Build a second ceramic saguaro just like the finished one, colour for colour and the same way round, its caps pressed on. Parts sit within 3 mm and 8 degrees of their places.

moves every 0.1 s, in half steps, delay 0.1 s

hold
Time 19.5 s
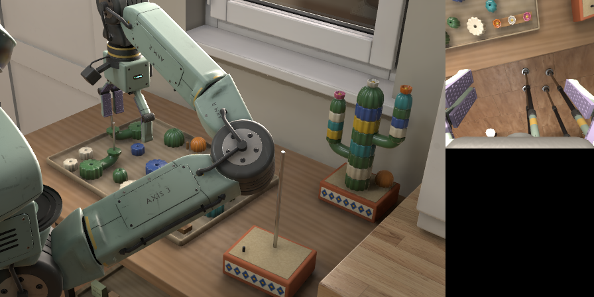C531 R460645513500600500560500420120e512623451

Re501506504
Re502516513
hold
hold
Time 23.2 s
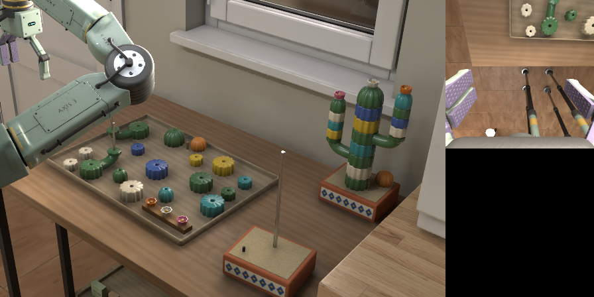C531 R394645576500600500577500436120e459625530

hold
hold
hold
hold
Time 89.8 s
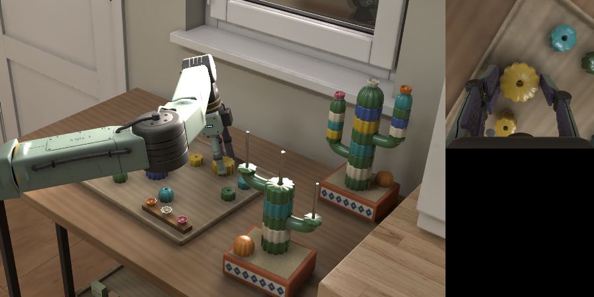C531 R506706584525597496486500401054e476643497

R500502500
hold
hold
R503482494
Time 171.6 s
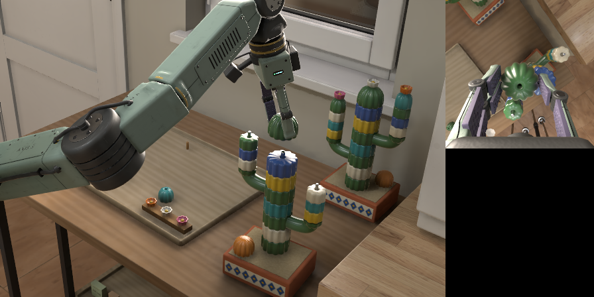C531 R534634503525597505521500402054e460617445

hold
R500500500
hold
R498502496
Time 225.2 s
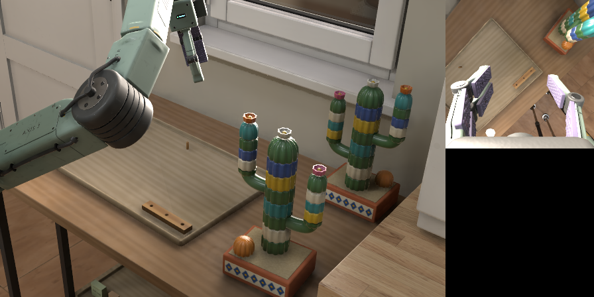C531 R491623538525597502507500400080e462609460

done
